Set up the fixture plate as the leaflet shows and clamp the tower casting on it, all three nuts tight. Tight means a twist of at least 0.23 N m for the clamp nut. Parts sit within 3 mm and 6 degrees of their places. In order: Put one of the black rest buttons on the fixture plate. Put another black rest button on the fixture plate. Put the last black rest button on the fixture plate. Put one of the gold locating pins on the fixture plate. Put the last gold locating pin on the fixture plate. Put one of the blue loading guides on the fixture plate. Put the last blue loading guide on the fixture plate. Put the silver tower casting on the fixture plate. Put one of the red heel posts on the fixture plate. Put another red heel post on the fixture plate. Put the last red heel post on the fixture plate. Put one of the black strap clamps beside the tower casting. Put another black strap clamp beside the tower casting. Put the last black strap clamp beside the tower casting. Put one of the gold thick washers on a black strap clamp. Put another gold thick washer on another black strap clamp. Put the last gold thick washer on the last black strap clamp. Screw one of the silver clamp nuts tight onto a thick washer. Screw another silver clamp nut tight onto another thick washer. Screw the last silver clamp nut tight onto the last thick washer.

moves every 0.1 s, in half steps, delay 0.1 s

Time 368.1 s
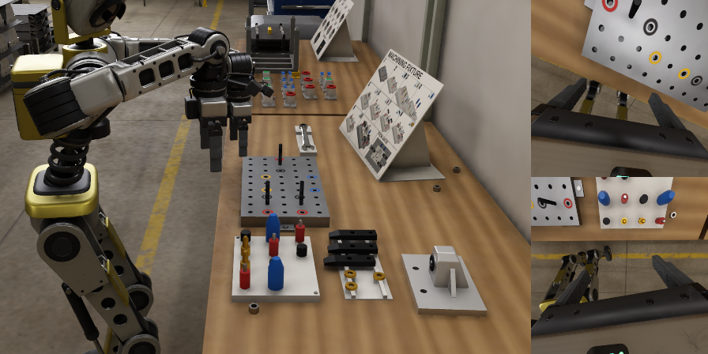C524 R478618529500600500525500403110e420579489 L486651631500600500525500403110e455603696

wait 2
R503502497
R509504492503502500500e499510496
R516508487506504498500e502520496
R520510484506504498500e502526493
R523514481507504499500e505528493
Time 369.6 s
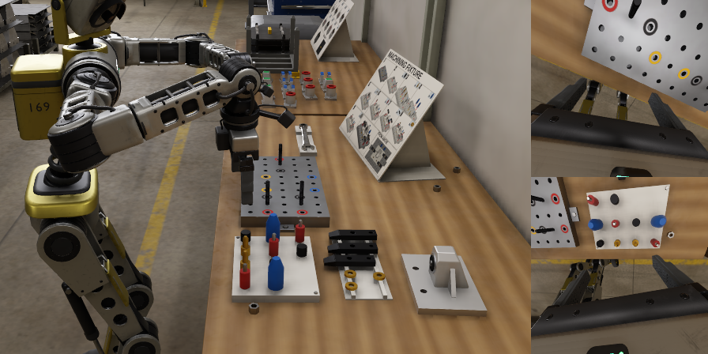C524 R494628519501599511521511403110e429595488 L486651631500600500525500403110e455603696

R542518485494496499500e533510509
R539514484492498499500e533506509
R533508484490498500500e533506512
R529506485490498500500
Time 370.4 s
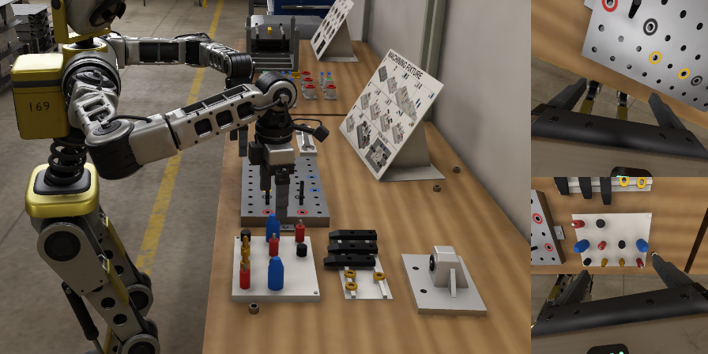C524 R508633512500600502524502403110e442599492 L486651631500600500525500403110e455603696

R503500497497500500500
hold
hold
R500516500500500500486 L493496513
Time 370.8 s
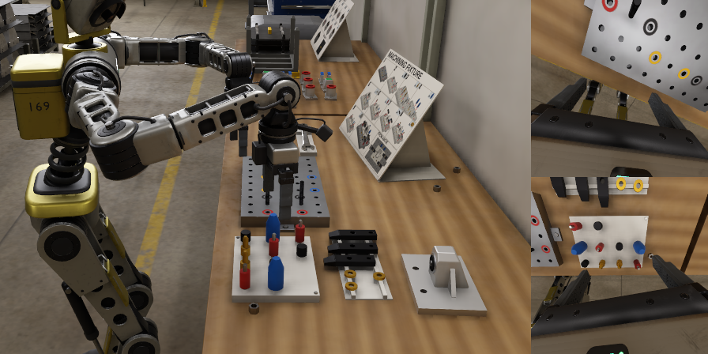C524 R510633512500600500525500403110e443599492 L486651631500600500525500403110e455603696

R499538498500500500460 L482492532
R498566501500500500464 L471486559
R498588501500500500466 L459480579
R498592501 L453476592
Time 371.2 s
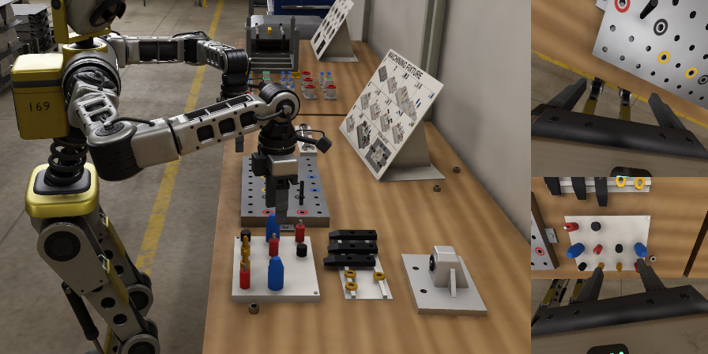C524 R510641512500600500525500403060e442599492 L483650638500600500525500403110e452603702

R499578498 L451476596
R500556500 L450476597
R500536500 L450476597e422484578
R500522500 L450476594
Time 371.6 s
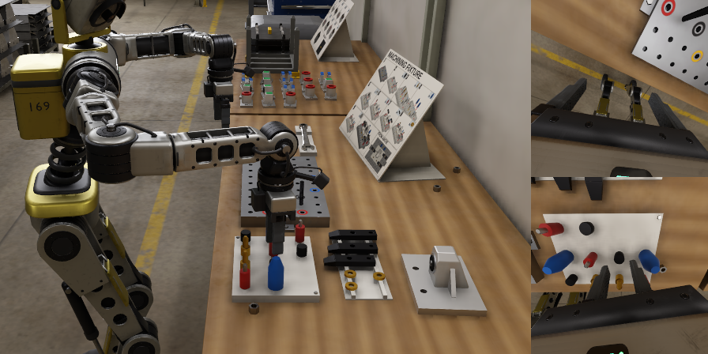C524 R509657512500600500525500403036e440601491 L472645658501600500525500403110e438601721

R500512500 L450474594
L451474596
R500500500 L451476599
L450476597
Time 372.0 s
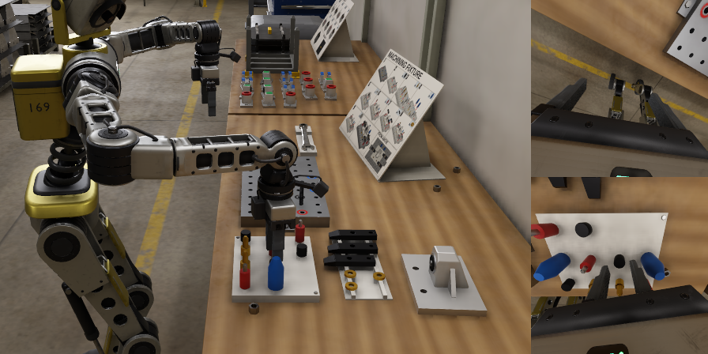C524 R509660512500600500525500403036e440601491 L462639678501600500525500403110e419599735

L450476594
L451476593
L455478588
L467482568
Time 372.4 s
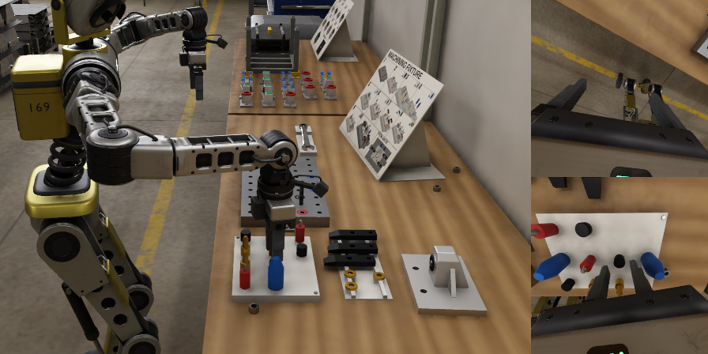C524 R509660512500600500525500403036e440601491 L451634698500600500524500403110e396598742

L478490543
L491494520
hold
L500500500
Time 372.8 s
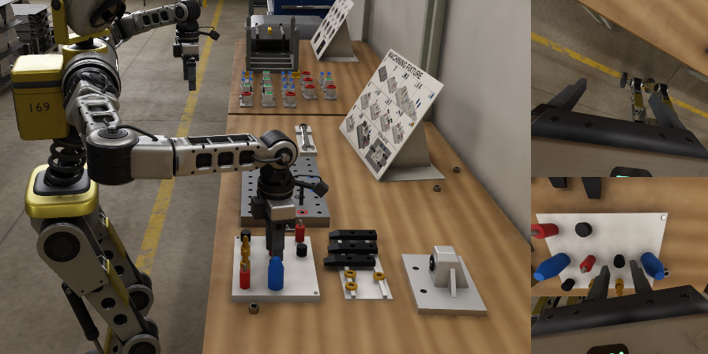C524 R509660512500600500525500403036e440601491 L446631709500600500524500403110e385597743

hold
R500502500
R503510500
R503520500
R501526502
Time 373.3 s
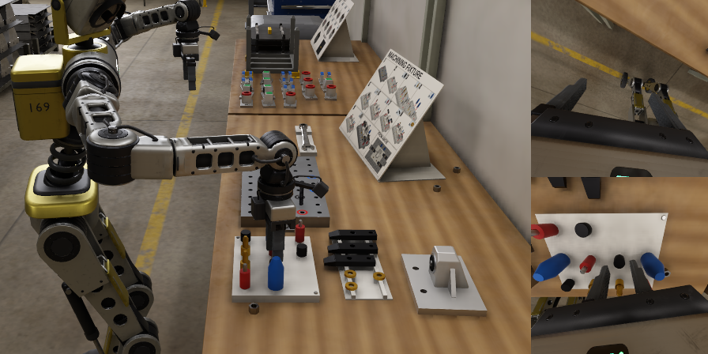C524 R510661512500600500525500403036e441602491 L445631709500600500525500403110e385597743

R500528500
R500526500
R500518500
R500510500
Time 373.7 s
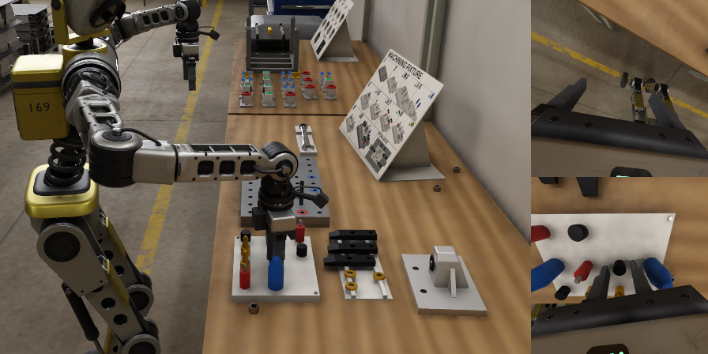C524 R510667512500600500525500403036e441603492 L446631709500600500525500403110e385597743

hold
hold
R500498500500500500464
hold
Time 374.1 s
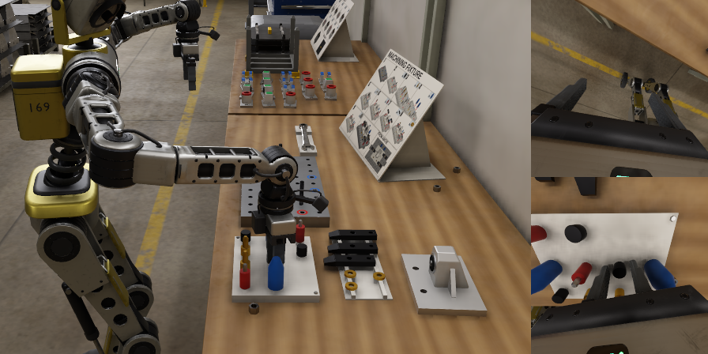C524 R510668512500600500525500403036e441603492 L446631709500600500525500403110e385597743

hold
R500500500
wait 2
R500490500
R500478500
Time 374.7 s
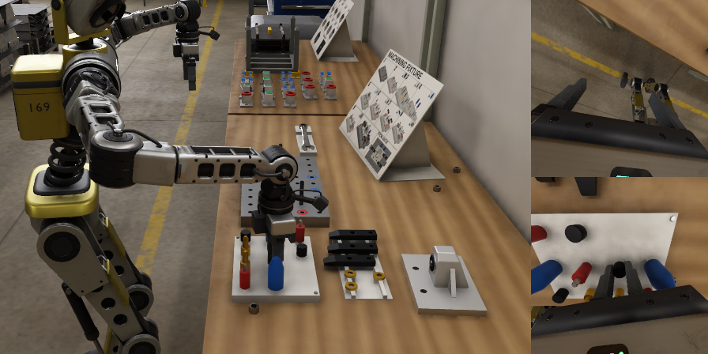C524 R510668512500600500525500403020e441603492 L446631709500600500525500403110e385597743

R500468500
R500460503
R502438509
R505418519
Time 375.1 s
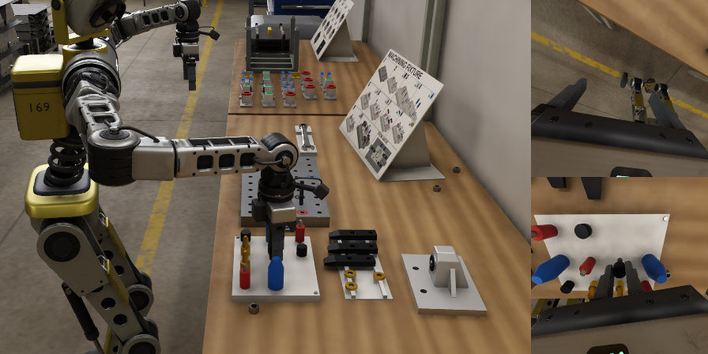C524 R510660512500600500525500403020e441602491 L446631709500600500525500403110e385597743

R510414541
R513426564e539502517
R516454584
R519478597
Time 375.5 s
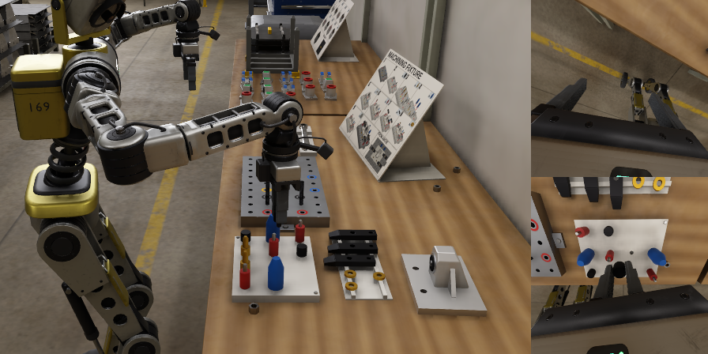C524 R512643522500600500525500403020e446602493 L446631709500600500525500403110e385597743

R521494603
R521498606
R521500606
R521500606
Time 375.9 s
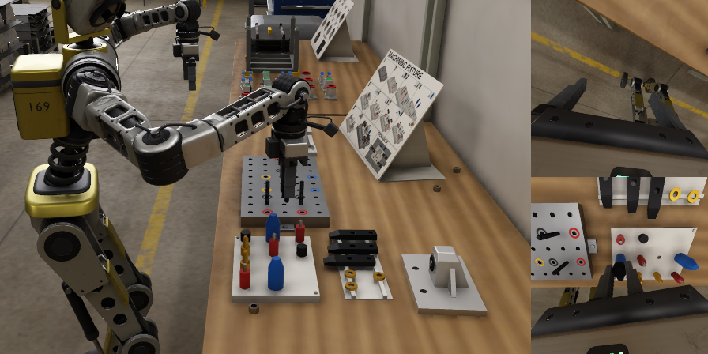C524 R516642545500600500525500403020e459605502 L446631709500600500525500403110e385597743

R523500605e560504562
R520500605e556490563
R521500603e551490567
R521506603
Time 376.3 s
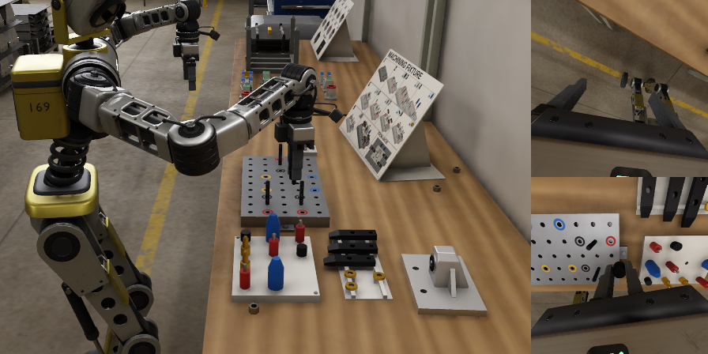C524 R521642567500600499525499403020e472606515 L446631709500600500525500403110e385597743

R519524597
R516540584
R512560560
R508570535
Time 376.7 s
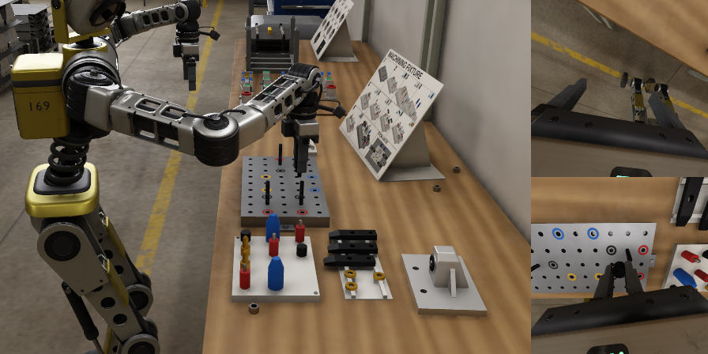C524 R525648587500600499525500403020e480608531 L446631709500600500525500403110e385596743

R503560516
R501540504
R500524500
R500512500
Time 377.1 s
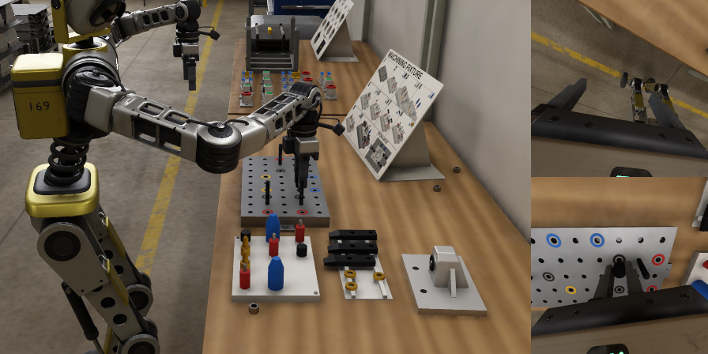C524 R526659590500600500525500403020e481613534 L446631709500600500525500403110e385596743

R500504500
hold
hold
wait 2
R500504500
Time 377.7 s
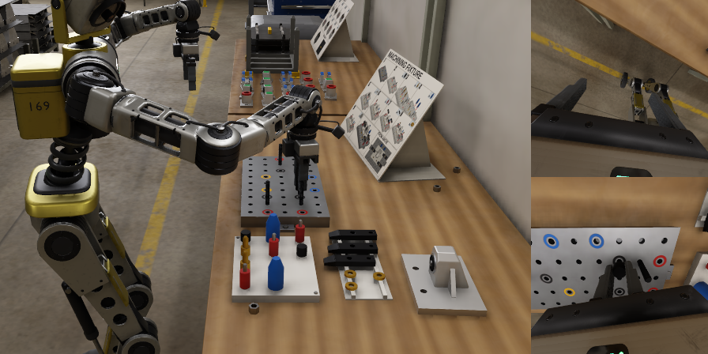C524 R526661590500600500525500403020e481614534 L446631709500600500525500403110e385596743

R500510500
R500512500
R500512500
R500514500
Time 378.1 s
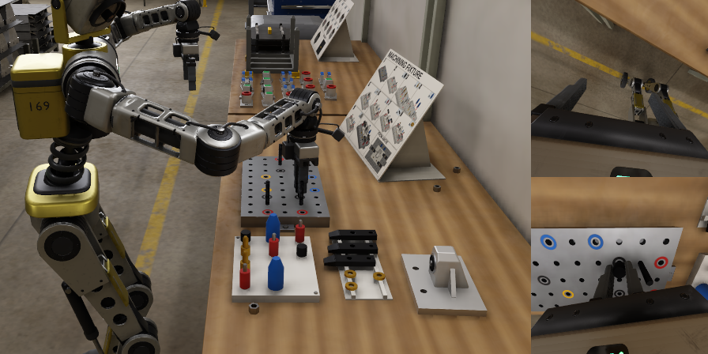C524 R526662590500600500525500403020e481615534 L446631709500600500525500403110e385596743

R500516500
R500514500
R500510500
hold
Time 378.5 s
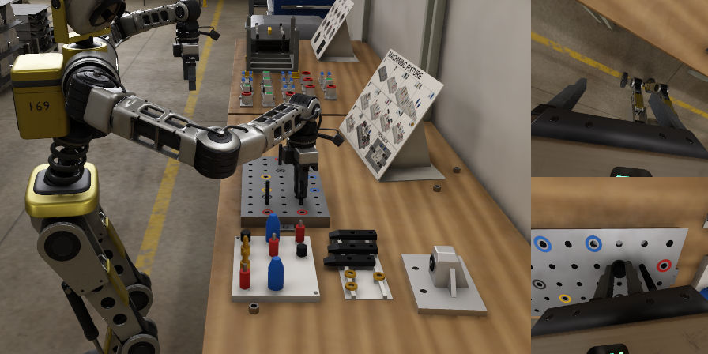C524 R526666590500600500525500403020e480616534 L446631709500600500525500403110e385596743

R500502500
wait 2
R500502500500500500514
R500502500500500500509
hold
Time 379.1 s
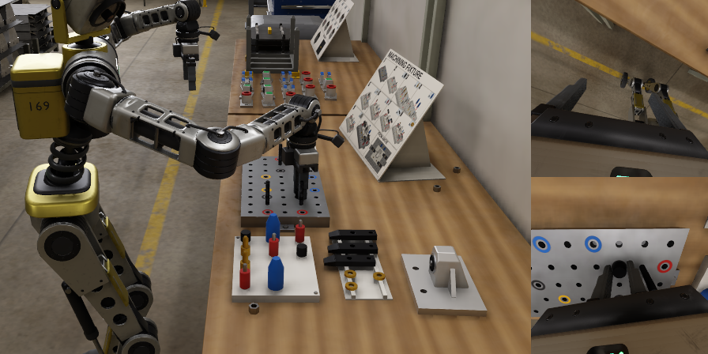C524 R526666590500600500525500403035e480617534 L446631709500600500525500403110e385596743

hold
hold
hold
R500484500
R500466500e503478495
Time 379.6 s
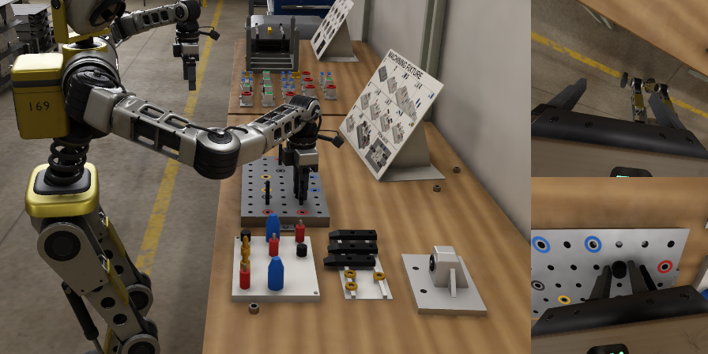C524 R525666590500600500525500403029e480617534 L446631709500600500525500403110e385596743

R499438496
R500418487
R500418464
R498434440
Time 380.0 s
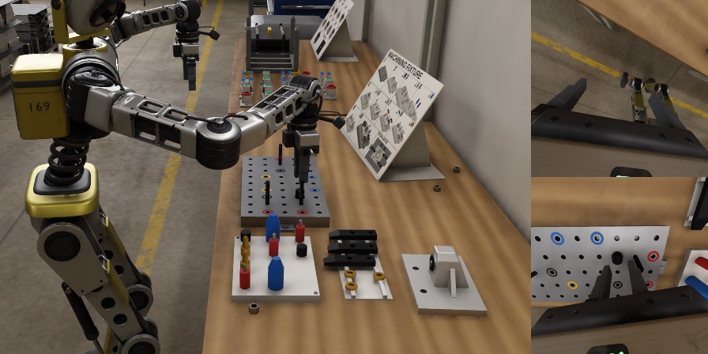C524 R525652588500600500525500403029e481611533 L446631709500600500525500403110e385597743

R498462417
R496486403500500500506
R497500394
R497502394
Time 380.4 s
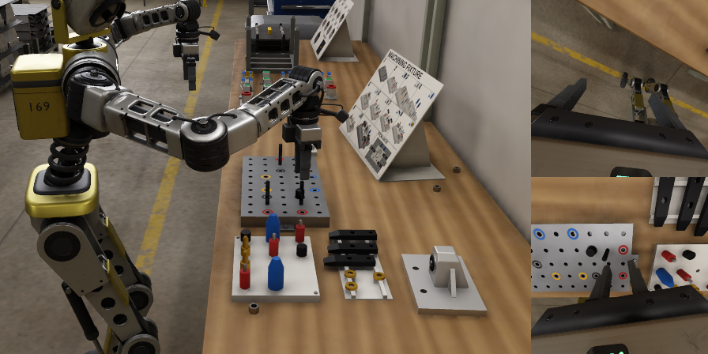C524 R525645570501600500525500403029e476607522 L446631709500600500525500403110e385597743

R496500396
R496500396
R497500394
R499504396e459484459
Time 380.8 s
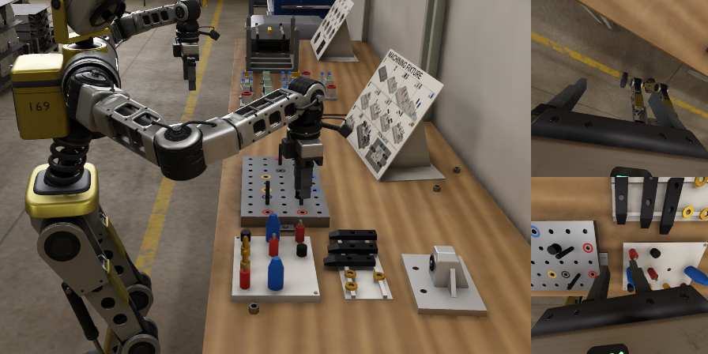C524 R524645547500600500525500403035e466606509 L446631709500600500525500403110e385597743

R499518406
R497536420
R497552448
R498558476
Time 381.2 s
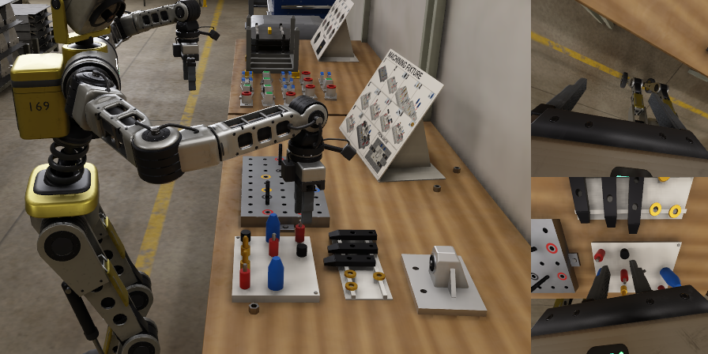C524 R524650528500600500525500403035e458604501 L446631709500600500525500403110e385597743

R499548493
R500534497
R500520500
R501510502
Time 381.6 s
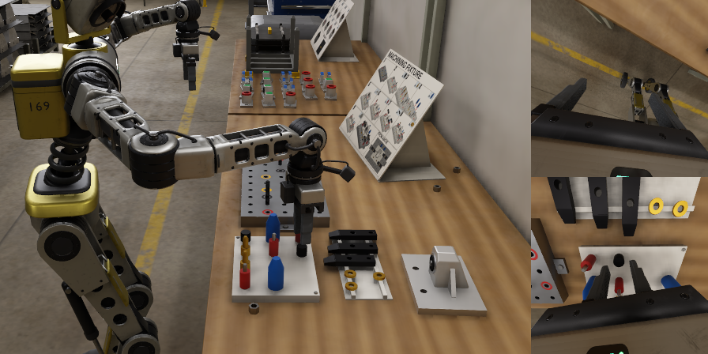C524 R524660526500600500525500403035e456607500 L446631709500600500525500403110e385597743

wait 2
R500500500
hold
R500502500
R500510500
R500518500
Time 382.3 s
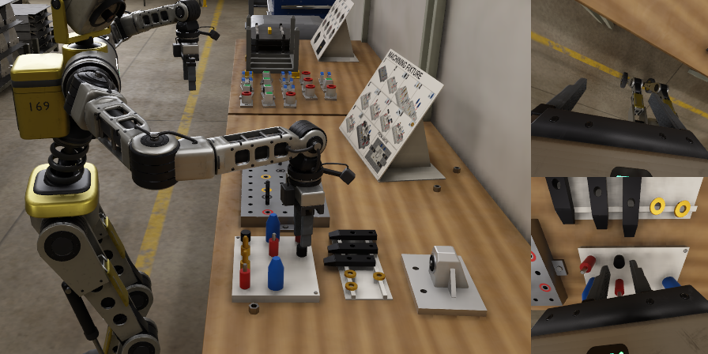C524 R524661527500600500525500403035e456607500 L446631709500600500525500403110e385597743

R500526500
R501530502
R501526502
R500518500
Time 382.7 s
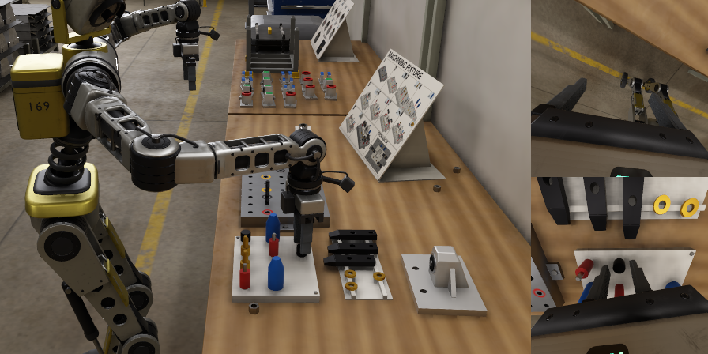C524 R524666527500600500525500403035e456608501 L446631709500600500525500403110e385597743

hold
R500502500
R500500500501500502464
hold
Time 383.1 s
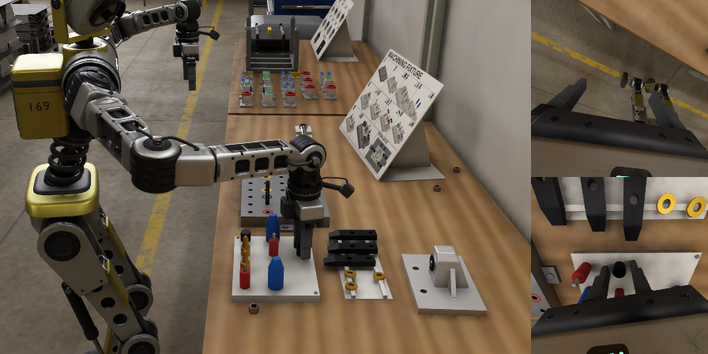C524 R524668527500600500525500403035e456609501 L446631709500600500525500403110e385597743

R500500500500500500500
hold
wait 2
R500488500
R500478500
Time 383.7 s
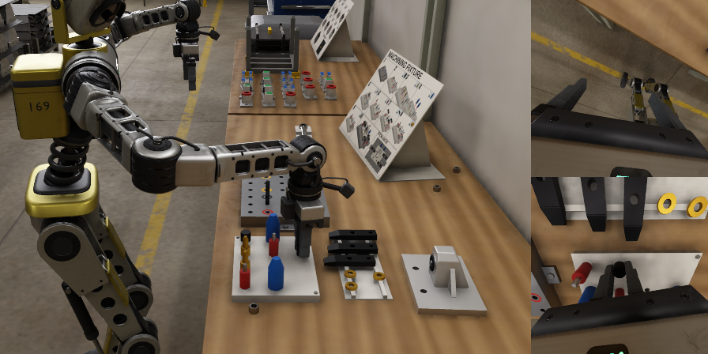C524 R524668527500600500525500403020e457609501 L446631709500600500525500403110e385597743

R500466500
R500456503
R498436517
R498422535
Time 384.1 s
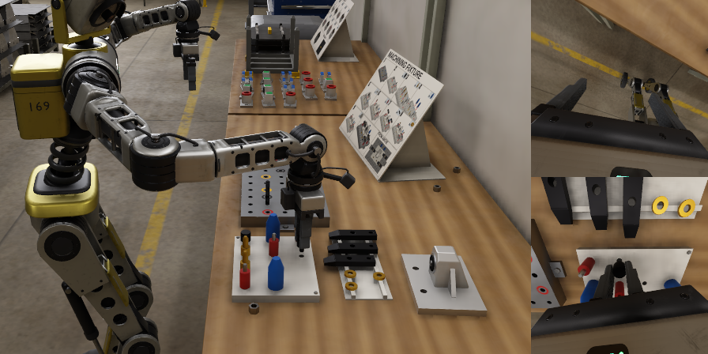C524 R524661527500600500525500403020e456608501 L446631709500600500525500403110e385597743

R496430565
R492452589e534492526
R490476603e535500531
R490492608e541502539
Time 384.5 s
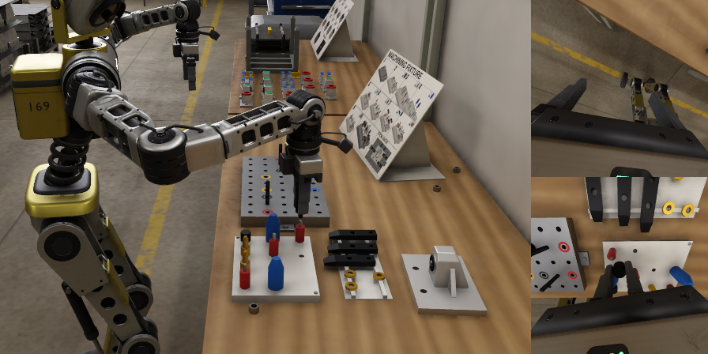C524 R523647539500600500525500403020e461605504 L446631709500600500525500403110e385597743

R491500610e544506545
R491500610e543510550
R490500608
R488500610
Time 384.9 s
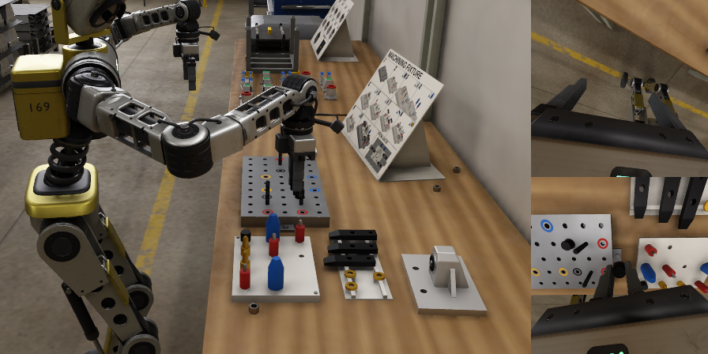C524 R521646563500600500525500403020e470607514 L446631709500600500525500403110e385597743

R489500611
R491498610
R491498610e537498578
R490500608e533482576
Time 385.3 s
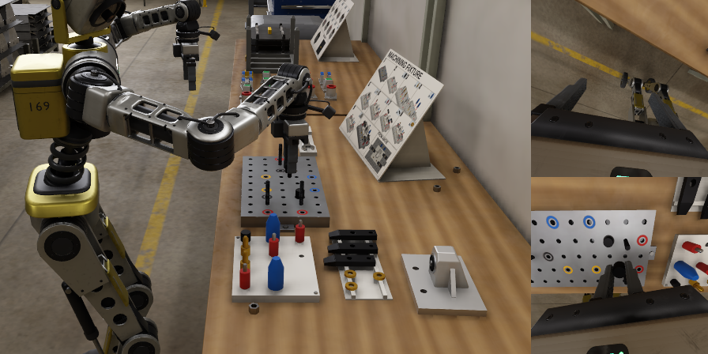C524 R518646586500600500525500403020e479609528 L446631709500600500525500403110e385597743

R490500608e530478581
R490500608
R490506608
R492516602
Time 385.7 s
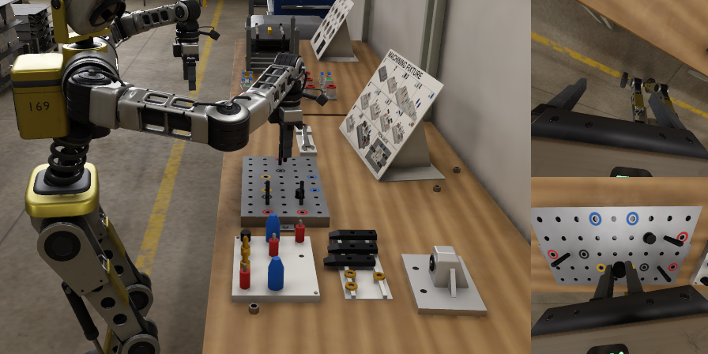C524 R516646610499600500525500403020e486606546 L446631709500600500525500403110e385597743

R492538583
R493556562
R496556534
R500542513
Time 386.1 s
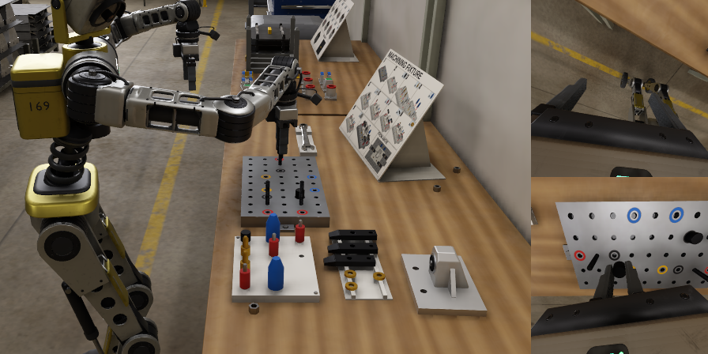C524 R514654628499600500525500403020e487609562 L446631709500600500525500403110e385597743

R500524500
R502512499
hold
hold
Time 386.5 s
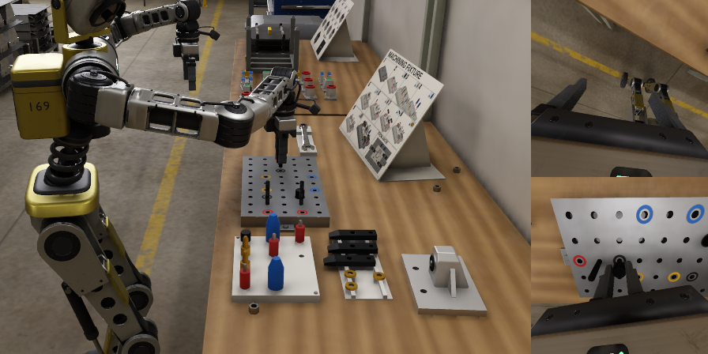C524 R514660630500600500525500403020e486612564 L446631709500600500525500403110e385597743

hold
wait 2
R499504498
R497510500
R498512501
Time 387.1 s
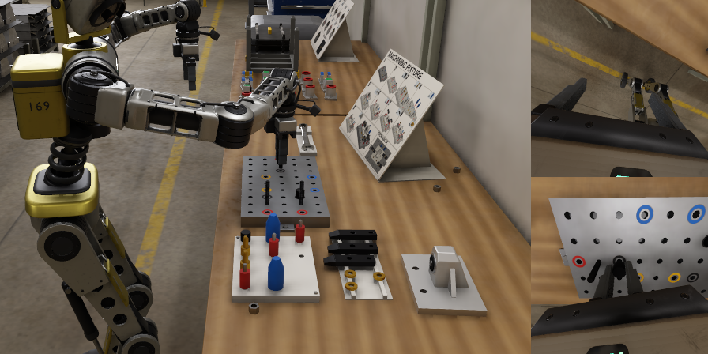C524 R514661630500600500525500403020e486612564 L446631709500600500525500403110e385597743

R500510500
R500510500
R500510500
R500512500
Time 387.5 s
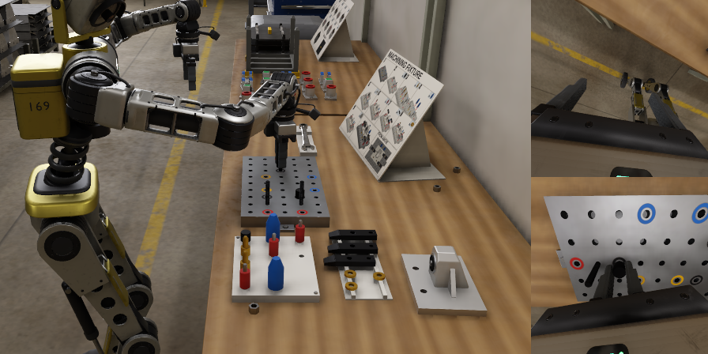C524 R514663630500600500525500403020e486613563 L446631709500600500525500403110e385597743

R500514500
R500512500
R500508500
hold
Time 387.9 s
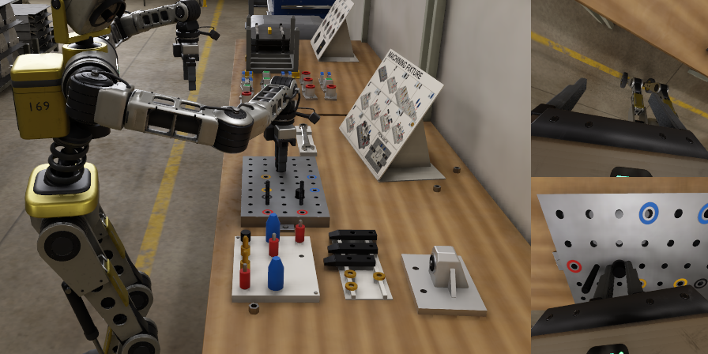C524 R514666630500600500525500403020e485615564 L446631709500600500525500403110e385597743

hold
R500502500500500500515
R500502500500500500509
hold
hold
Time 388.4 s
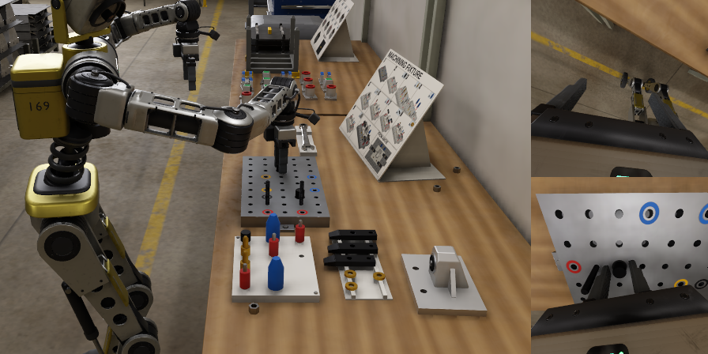C524 R514666630500600500525500403029e485615564 L446631709500600500525500403110e385597743

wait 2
R500484500
R499464498e505478496
R498436491e508464491
R497418480
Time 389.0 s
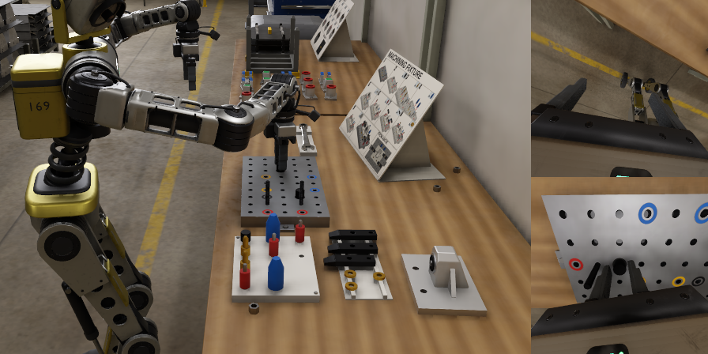C524 R514663630500600500525500403029e486613563 L446631709500600500525500403110e385596743

R489422455
R484438429
R480464408
R478484399500500500506e484490400
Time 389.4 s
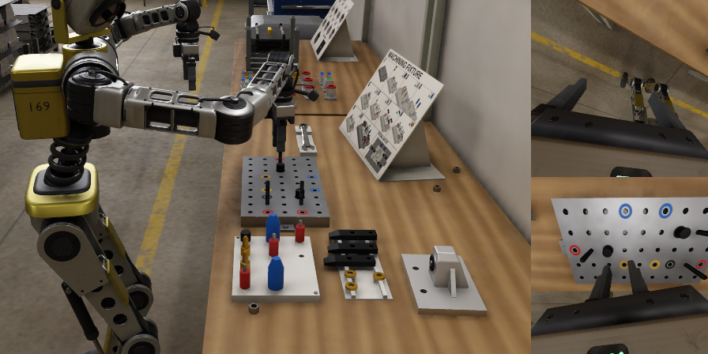C524 R512647620500600500525500403029e487606554 L446631709500600500525500403110e385597743

R476498396e474492395
R476500394e468496403
R476502394e460500406
R476502396e452496405
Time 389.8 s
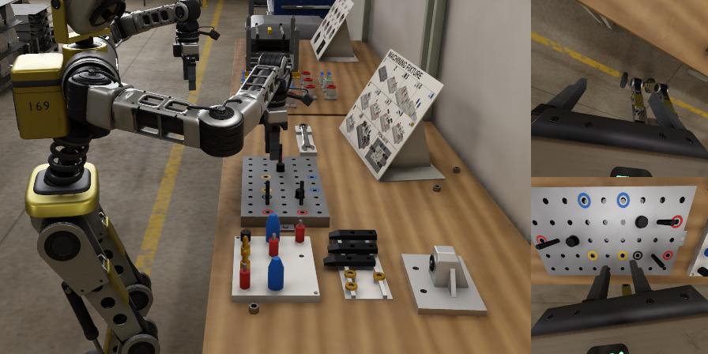C524 R507645599501600501525500403035e482605532 L446631709500600500525500403110e385596743

R476502396
R477500395
R477502395
R476502396
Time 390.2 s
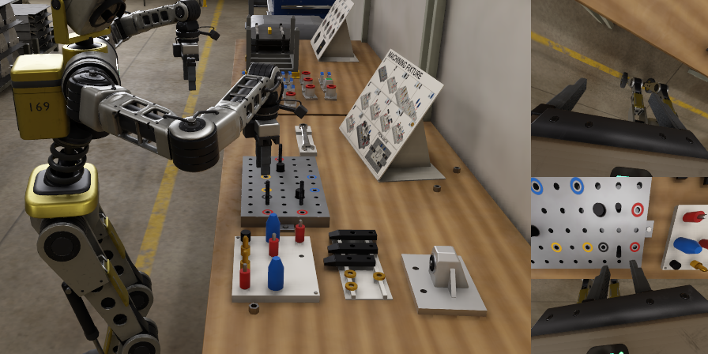C524 R502645576501600501525500403035e470604513 L446631709500600500525500403110e385597743

R476502396498500501500
R477504398
R479520404
R482536414
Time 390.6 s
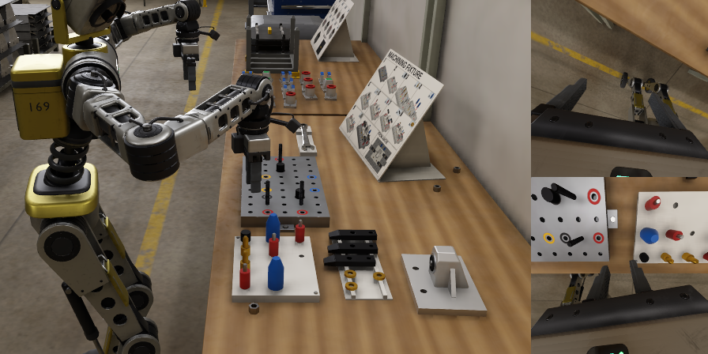C524 R497646554500600500525500403035e453602498 L446631709500600500525500403110e385597743

R488550440
R492554468
R497546487
R499534496
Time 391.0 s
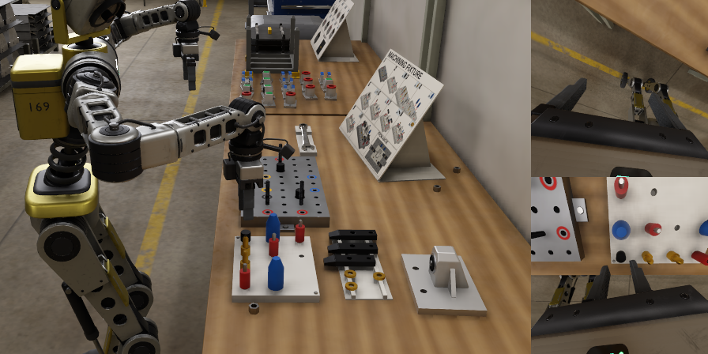C524 R494655541500600500525500403035e441600491 L445631709500600500525500403110e385597743

R500520500
R501510502
R501504502
hold
